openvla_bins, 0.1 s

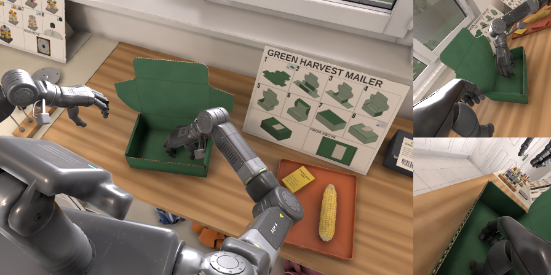R -80 58 1114, 3 56 83, -98 -15 14, 47, tips 16 15 124, 21 74 125, 4 79 125, -12 80 122, -27 82 110. L -331 -56 988, 11 52 85, -87 46 -17, 50, tips 15 -14 124, 21 -80 126, 4 -79 125, -13 -80 121, -28 -82 110. Base. Camera 1728, -3 -56 -83

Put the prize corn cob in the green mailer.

128 128 128 128 128 128 129 128 128 128 128 128 128 128 128 128 128 128 128 128 128 128 128 128 128 128 128 128 134 128 128 128 128 128 128 128 128 128 128 128 128 128 128 128 128 128 128
